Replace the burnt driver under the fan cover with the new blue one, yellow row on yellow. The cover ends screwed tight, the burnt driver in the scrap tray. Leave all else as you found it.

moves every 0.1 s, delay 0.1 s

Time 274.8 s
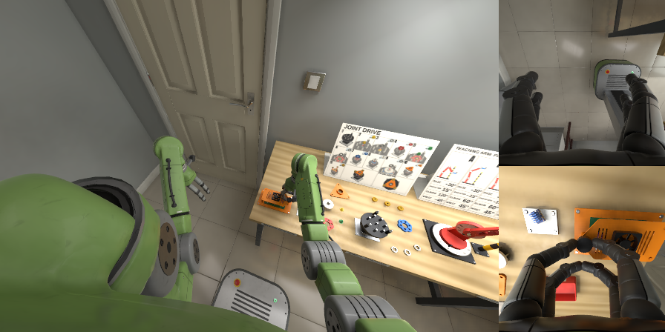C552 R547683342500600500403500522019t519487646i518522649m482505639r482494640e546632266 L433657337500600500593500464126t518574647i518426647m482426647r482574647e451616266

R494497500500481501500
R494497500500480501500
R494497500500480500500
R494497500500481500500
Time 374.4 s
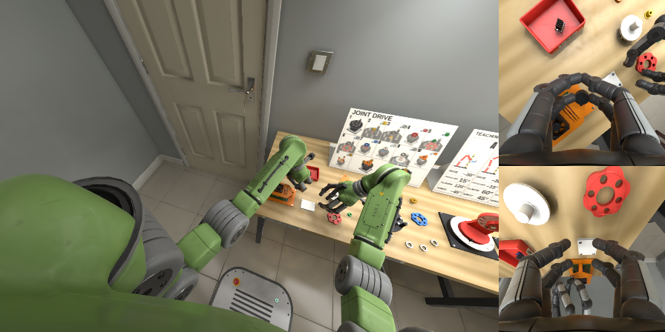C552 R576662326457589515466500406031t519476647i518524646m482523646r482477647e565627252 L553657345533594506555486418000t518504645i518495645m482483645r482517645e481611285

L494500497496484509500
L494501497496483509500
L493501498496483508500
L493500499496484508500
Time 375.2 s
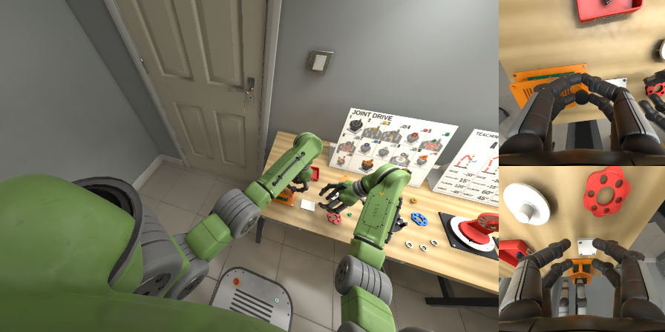C552 R576662325457589516466500406031t519476647i518524646m482523646r482477647e565627252 L548658343505600502590497457000t518504645i518495645m482483645r482517645e489602289

hold
hold
hold
hold
hold
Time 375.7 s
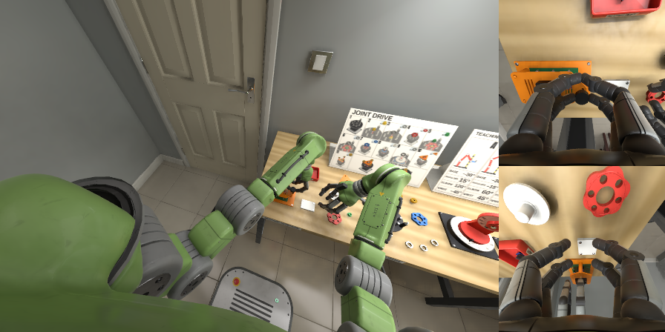C552 R576662325457589515466500406031t519476647i518524646m482523646r482477647e565627252 L547659343500600500593500464000t518504645i518495645m482484645r482517645e490601290

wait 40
L500500499501499499500
L500501499503499499500
L499502499504500499500
L499502499504500499500r500459475
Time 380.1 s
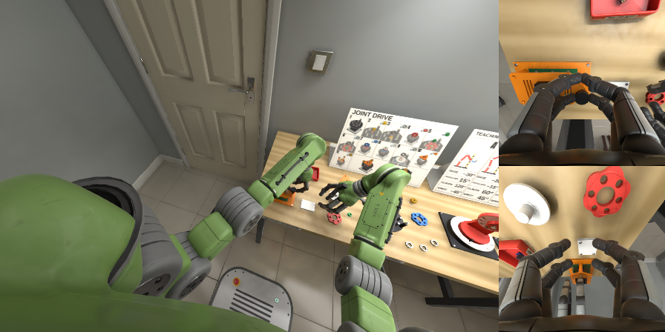C552 R576662325457589515466500406031t519476647i518524646m482523646r482477647e565627252 L547659343501600503594500465000t518504645i518495645m482484645r482517645e489601289

L499501498503500499500
L499500499503500499500
L499500499
hold
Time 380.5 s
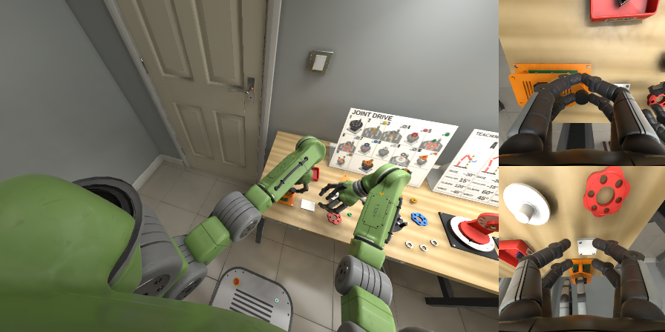C552 R576662325457589515466500406031t519476647i518524646m482523646r482477647e565627252 L547660343502600508594501465000t518504645i518495645m482483645r482517645e488604287

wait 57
L499500499
hold
L499501499
L499502500
L499502499
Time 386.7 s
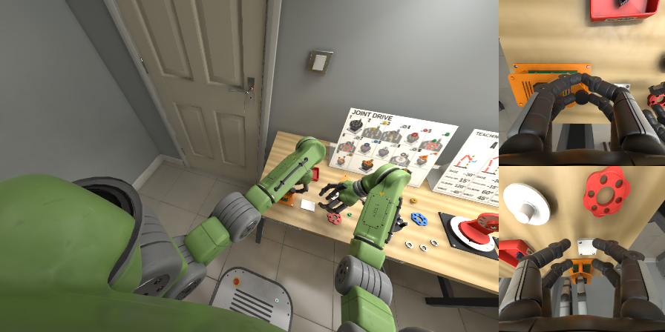C552 R576662325457589516466500406031t519476647i518524646m482523646r482477647e565627252 L547660343502600508594501465000t518504645i518495645m482483645r482517645e488604286

L499501499
L499501499
hold
hold
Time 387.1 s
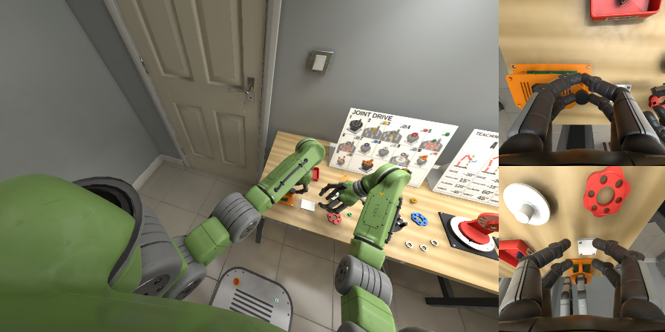C552 R576662325457589516466500406031t519476647i518524646m482523646r482477647e565627252 L547661342502600508594501465000t518504645i518495645m482484645r482517645e488604286

hold
hold
hold
hold
hold
hold
hold
hold
hold
hold
hold
hold
hold
hold
hold
hold
hold
hold
hold
hold
hold
hold
hold
hold
hold
hold
hold
hold
hold
hold
hold
hold
hold
hold
hold
hold
hold
hold
hold
hold
hold
hold
hold
hold
hold
hold
hold
hold
hold
hold
hold
hold
hold
hold
hold
hold
hold
hold
L498500500
L498501500
hold
Lm500540475
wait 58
L500501499501511500500
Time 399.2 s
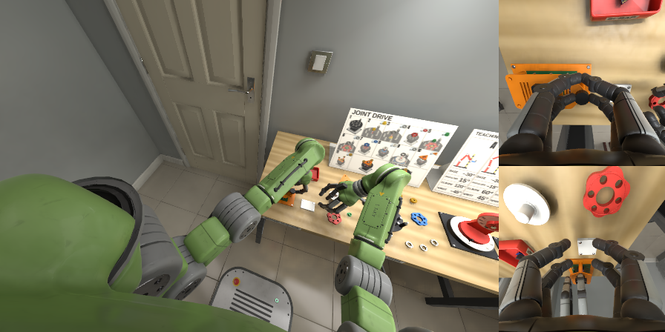C552 R576662326457589516466500406031t519476647i518524646m482523646r482477647e565627252 L547661343502600508594500465000t518504645i518495645m482484645r482517645e488604287

L501501499501521500500
L501501498500525500500
L500501498500526500500
L500501497500526500500
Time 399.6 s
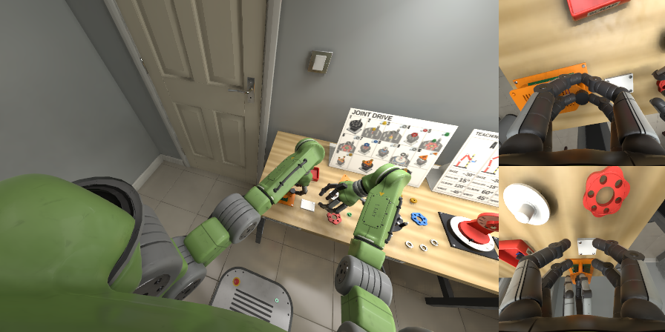C552 R576662326457589516466500406031t519476647i518524646m482523646r482477647e565627252 L548661342505600507580501440000t518504645i518495645m482484645r482518645e488605286

L500501497500526500500
L500501497500526500500
L499501496500526500500
L499501496500526500500
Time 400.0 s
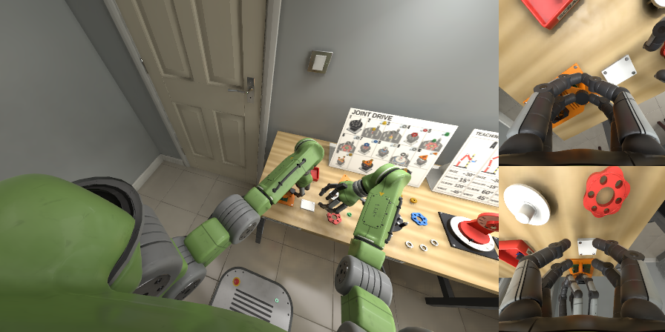C552 R576662326457589516466500406031t519476647i518524646m482523646r482477647e565627252 L549661341507600505552501414000t518504645i518495645m482484645r482518645e487607286

L499501497500526500500
L499501496500526500500e501507501
L498501496500525500500
L498501496500525500500
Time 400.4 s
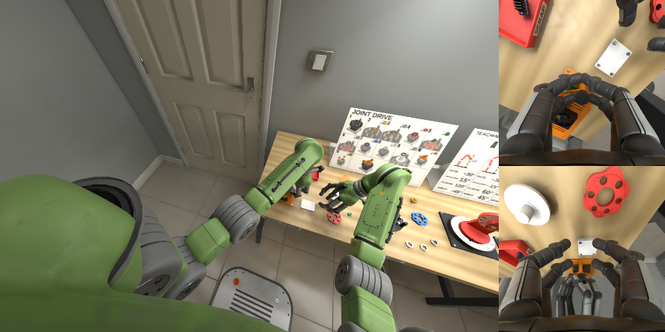C552 R576661326457589516466500406031t519476647i518524646m482523646r482477647e565626252 L549661339508600502516501401000t518504645i518495645m482484645r482517645e487607287

L498501496500526500500
L498501496500526500500
L498501496500526500500
L497501496500526500500
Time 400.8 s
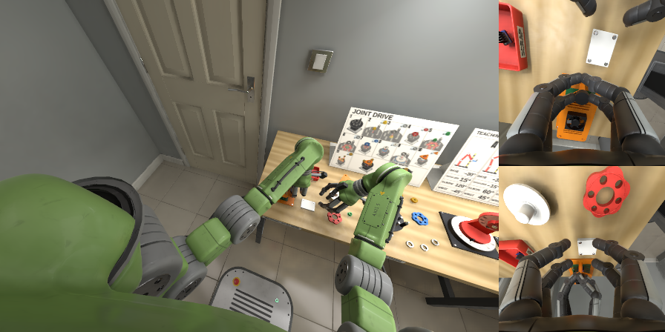C552 R576661326457589516466500406031t519476647i518524646m482523646r482477647e565626252 L549661338508600499479501402000t518504645i518495645m482484645r482517645e487609287

L497501496500526500500
L496501496500525500500
L496501496500526500500
L495501497500526500500
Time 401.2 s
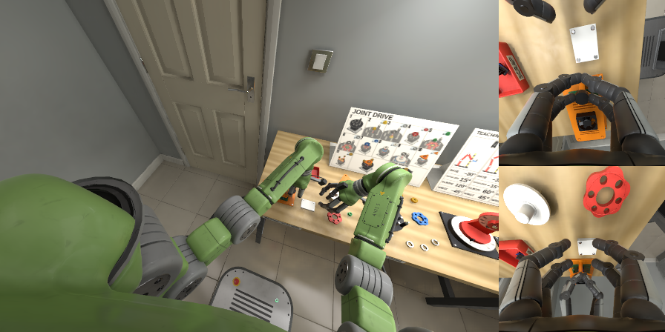C552 R576661326457589516466500406031t519476647i518524646m482523646r482477647e565626252 L549661336508600496445501417000t518504645i518495645m482484645r482517645e488609287

L495501497500525501500
L495501497500525501500
L495501498500526500500
L495501498500526500500e502507502
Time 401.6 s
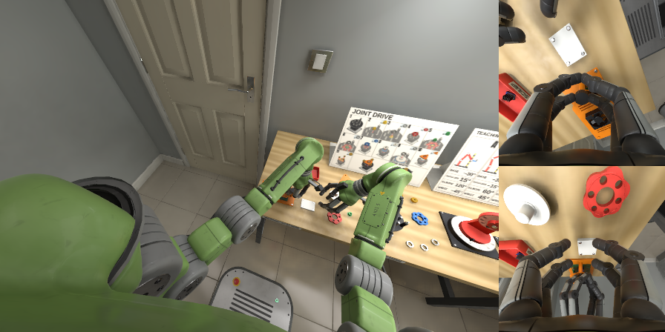C552 R576661326457589516466500406031t519476647i518524646m482523646r482477647e565626252 L547661335505600494418501443000t518504645i518495645m482484645r482517645e488610287

Re500498501 L495501499500526500500
L495501499500526500500
L495501499500525500500
L495501499500525501500
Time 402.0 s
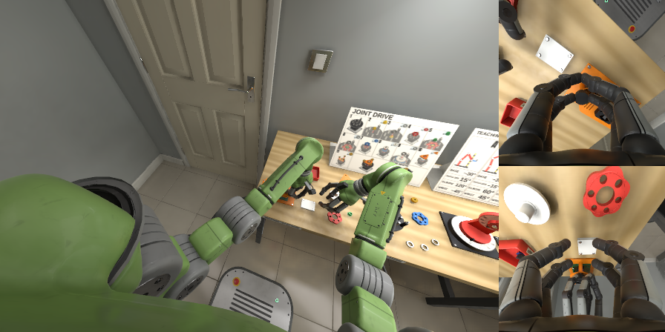C552 R576660326457589516466500406031t519476647i518524646m482523646r482477647e565625252 L546660334503600493403501477000t518504645i518495645m482484645r482517645e488612288

L496500500500526501500
L496501500499526500500
L496501500499525500500
L496501501500525500500
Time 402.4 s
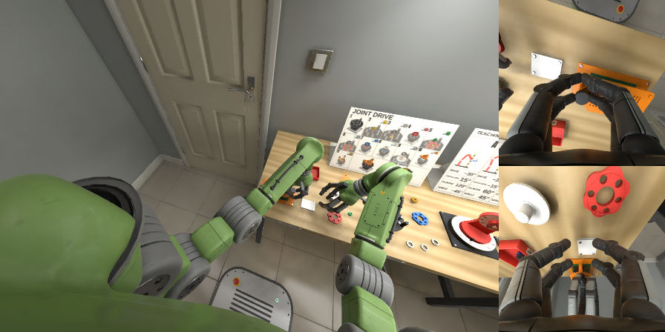C552 R577660326457589516466500406031t519476647i518524646m482523646r482477647e565625252 L545660334500600492401501515000t518504645i518495645m482484645r482517645e489612288

L495502501500526500500
L495501501500526500500
L496501501500526500500
L496502502500526501500
